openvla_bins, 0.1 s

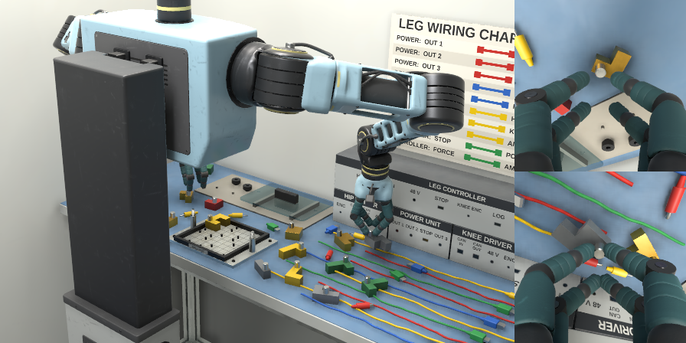R 262 124 1661, 2 88 48, -97 -10 23, 6, tips 19 -12 131, 19 11 131, -19 6 130, -19 -6 130. L -166 28 1926, 6 92 40, -31 -36 88, 19, tips 19 18 131, 19 -18 131, -19 -18 131, -19 18 131. Base. Camera 787, 1 -93 -37

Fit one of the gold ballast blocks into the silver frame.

110 124 130 127 124 125 0 128 130 127 128 126 126 128 126 126 128 130 126 128 128 128 128 128 128 44 128 128 128 128 128 128 128 128 128 128 128 128 128 128 128
